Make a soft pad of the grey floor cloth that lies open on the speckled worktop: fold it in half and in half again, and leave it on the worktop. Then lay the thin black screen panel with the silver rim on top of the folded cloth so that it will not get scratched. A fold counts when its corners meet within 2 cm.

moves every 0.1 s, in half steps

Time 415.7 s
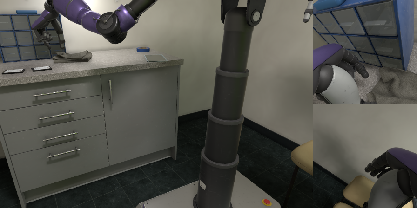C523 R714505560500600500589500546168t526481716i537682718m507683719r478684713l451681680e724488445 L335551624512598516597492479049t526470718i535365720m502424630r482429616l463432604e446518532

L492502503500468490500r499500500
L494504502500468490500i498501500m501500500
L494504502500470490500
L494504505500470490500
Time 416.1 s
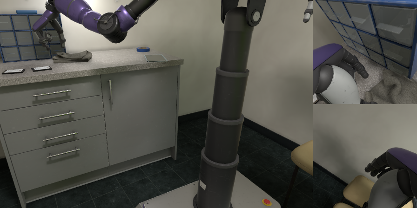C523 R714505560500600500589500546168t526481716i537682718m507683719r478684713l451681680e724488445 L335551625514597521599485501049t526470718i534365720m503425630r482429616l463432604e445518538

L494502505500468490500i499501500
L494504502500468490500
L494508502500470490500i499501500
L494512502503472490500
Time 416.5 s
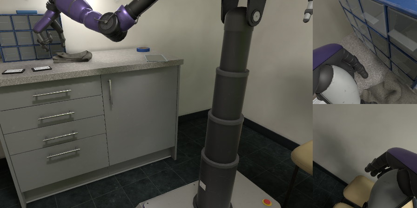C523 R714505560500600500589500546168t526481716i537682718m507683719r478684713l451681680e724488445 L334552626516595529593476528049t526470718i534365720m503425630r482429616l463432604e444518545

L494520505504470492500
L495530504505468494500i498501500
L495534504504470495500m501499500
L494536502504472495500
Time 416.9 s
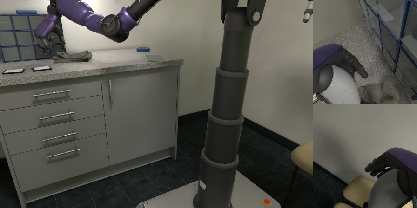C523 R714505560500600500589500546168t526481716i537682718m507683719r478684713l451681680e724488445 L333559628513592537582470548050t526470718i532364720m504424629r482429616l463432604e446520552

L495530504505478496500
L498526504502486499500
L498518501500492500500
L500514500500496500500i499502500
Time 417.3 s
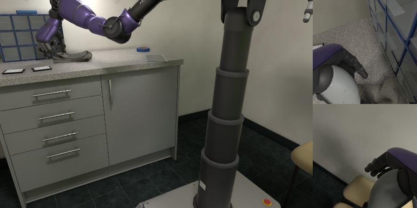C523 R714505560500600500589500546168t526481716i537682718m507683719r478684713l451681680e724488445 L333564629510591540577467555050t526470718i532364720m504424629r482429616l463432604e448522555

L500512500m501499501
L498512501
L498514501i498502500
L499512498
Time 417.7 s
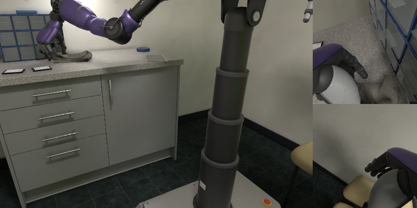C523 R714505560500600500589500546168t526481716i537682718m507683719r478684713l451681680e724488445 L333566629510591540576467555050t526470718i531364720m505424629r482429616l463432604e449523555

L499508498
Li498502500
Li497502500m501500501
Li496503500
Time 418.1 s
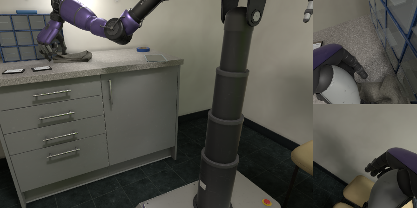C523 R714505560500600500589500546168t526481716i537682718m507683719r478684713l451681680e724488445 L334567629509591540577468555050t526470718i530364720m506424629r482429616l463432604e450524555

L499502498499498498500i496503499
L502504499i495503499m500499501
L507504499500498497500i495503499
L510504500i495503500
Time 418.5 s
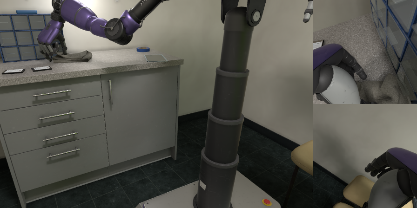C523 R714505560500600500589500546168t526481716i537682718m507683719r478684713l451681680e724488445 L335567629509591540576468557049t526470718i527365719m507425629r482429616l463432604e450524555

L510504500
L508504501
L507506502i497504499m500498502
L505506504i497505499m501498502
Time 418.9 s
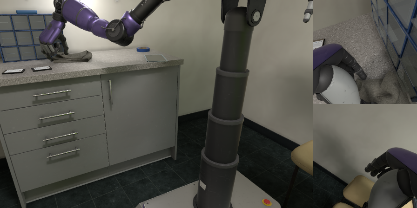C523 R714505560500600500589500546168t526481716i537682718m507683719r478684713l451681680e724488445 L337567629509591539576468557049t526470718i526365719m507425628r482429616l463432604e452526555

Lt500498500i498505500m502498502r501500500
L499502498505500494500t501495500i501505500m502498501r501500499l500500499
L495502496507502489500t501489498i502510499m501499497r500500495l501499496
L491502495509502488500t501481497i502519497m501500494r500500495l501499495
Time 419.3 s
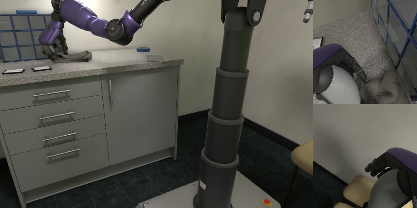C523 R714505560500600500589500546168t526481716i537682718m507683719r478684713l451681680e724488445 L337567629514590542575463555038t527462717i527372719m509424626r482429613l463431602e451525555

L489500493510500490500t501481497i502519497r500500495l502499496e491494492
L489498493510500490500i501513498m501500494r500499495l501499496e489492483
L490496490508500491500t499509502i498492502m501499507r500500505l500501505e491490482
L488496491508500491500t499515503i498488503m501500504r500500504l500502505e492492483
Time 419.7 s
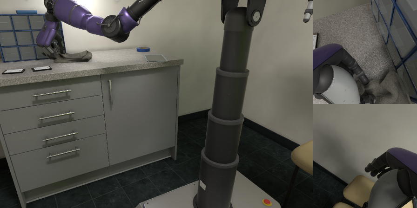C523 R715505560500600500589500546168t526481716i537682718m507683719r478684713l451681680e724488445 L336566628521585548571453552025t527453716i527379718m511425625r483430612l463431601e447521553

L488498491508500491500t499512502i498492502m500500504e492492483
L489500493508502491500m500499503r500500502l500500502e494494482
L489498493509500493500t500498500i500502500m500499504e494492482
L489500493508500491500t500494500m500499503r500500501l500499500e495492484
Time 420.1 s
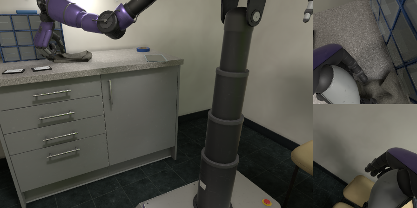C523 R714505560500600500589500546168t526481716i537682718m507683719r478684713l451681680e724488445 L335566627528580554568444548034t526460717i527376719m511424629r483430615l462432605e442516550

L489498493508500491500t500496500m500499502l501500500e495494484
L489500493508500491500t500495499i500505499m500499500l501500499e495494484
L489500493507500492500t501489498i501513498m500500495r500500495l501499496e498494484
L489500493507500492500t500499500i500503500m499500500r500500501l501500500e496494485
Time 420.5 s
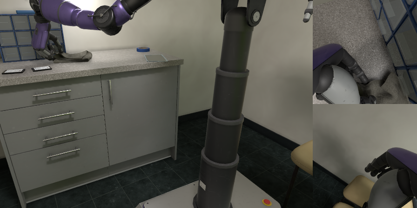C523 R714505560500600500589500546168t526481716i537682718m507683719r478684713l451681680e724488445 L334565627533574558564437544024t527453716i527381718m511424628r483429614l463431603e438510548

L489500493507500492500t500500501i499501501r500500502l500500502e496494485
L489502493508498491500i499498501r500500502l500501502
L489500493508498491500t500493499i500508499m500500497r500499496l500499497
L491502495507500492500t500501500i500501500m500499501r499500500l501500500
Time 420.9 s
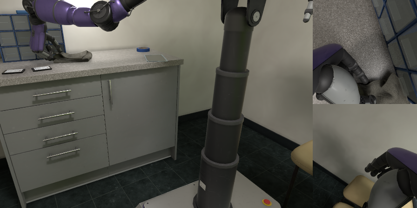C523 R714505560500600500589500546168t526481716i537682718m507683719r478684713l451681680e724488445 L333565626540566563558428539019t527449717i527385719m511424627r483429613l463431602e435505547

L489502496507500492500t500492498i500509498m500499498r500500498l501500498e499496488
L488502494507500492500t500501501i499500501m500499503r500501503l500501502e496494485
L488502491505498491500t500497500i500504499m500500501r500500501l501500500e497494487
L488502494505498491500t501489498i502512497m500500497r500499497l500499498
